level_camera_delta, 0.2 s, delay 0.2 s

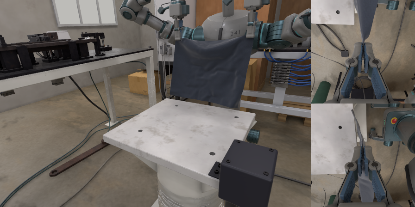R 104 34 906, 0 100 0, 58 0 81, 2. L 348 33 731, 1 100 0, 59 0 81, 2. Base. Camera 987, -2 36 93, 100 7 0

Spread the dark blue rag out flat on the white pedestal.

R498527497500500500498 L499527498500500500498 B500500500
